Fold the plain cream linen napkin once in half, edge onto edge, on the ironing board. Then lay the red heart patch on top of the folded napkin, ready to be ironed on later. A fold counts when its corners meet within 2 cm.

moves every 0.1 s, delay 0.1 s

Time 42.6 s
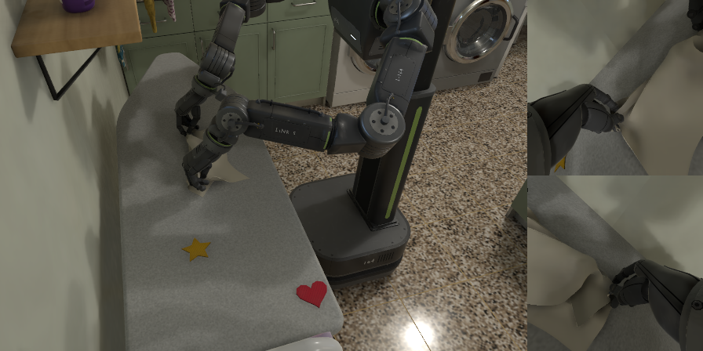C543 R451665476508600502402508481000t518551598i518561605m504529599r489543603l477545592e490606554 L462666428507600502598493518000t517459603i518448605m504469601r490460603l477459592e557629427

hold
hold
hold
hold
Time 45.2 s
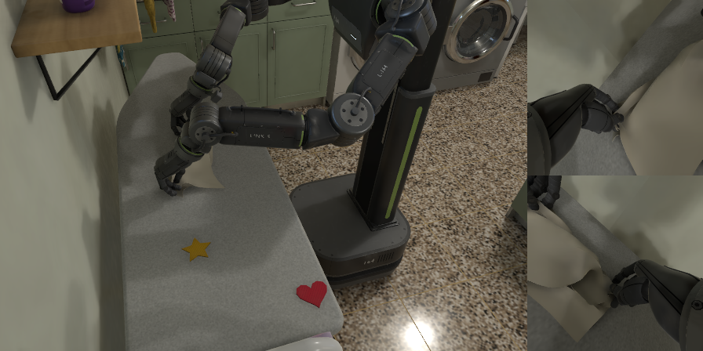C543 R448665476505600501402506481000t518551598i518561605m504529599r489543603l477545592e491608552 L448667426504600501600496505000t517459603i519448605m504469601r490460603l477459592e543628434

L500496501t495516501i498494500m499475505r499477502l499480501
L501495502t494526502i497489500m499473504r499476501l501480500
L501494501t495530502i498488500m500477503r500485499
L501494501t498518501i498491500m500483500r501495498l501494499
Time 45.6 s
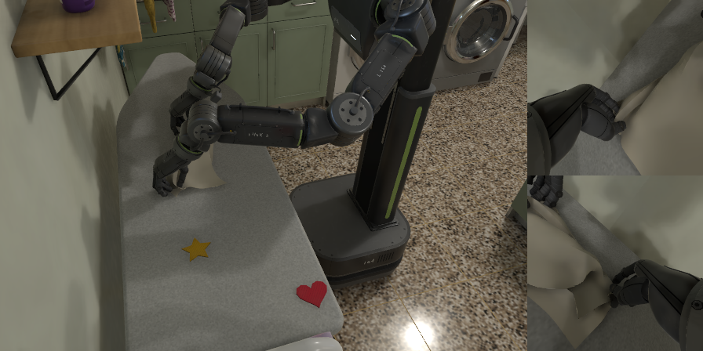C543 R448666476505600501402506481000t518551598i518561605m504529599r489543603l477545592e491608552 L447666426505600500600495505021t514476604i518440605m503445605r489438604l476438593e542627434

L501494501t500505500i499497500m500493500l500497499
L501493501i500501501m500499501
L501491501i501502500
L502487500
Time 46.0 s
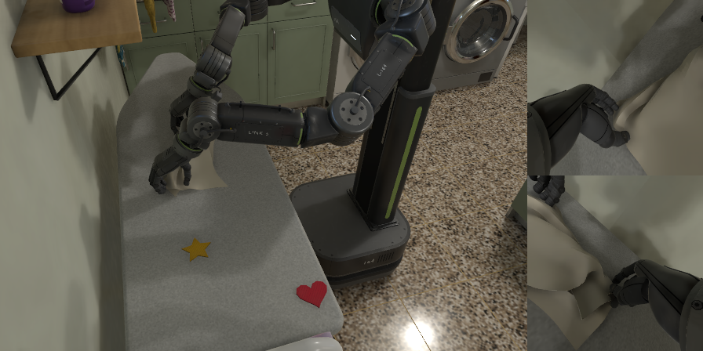C543 R448666476505600501402506481000t518551598i518561605m504529599r489543603l477545592e491608553 L447665426505600500600495505038t513486604i517435605m503435605r490436602l477434592e542627434

L504479499500497501500
L507472497500495502500
L512466493500493503500
L517464490500492503500
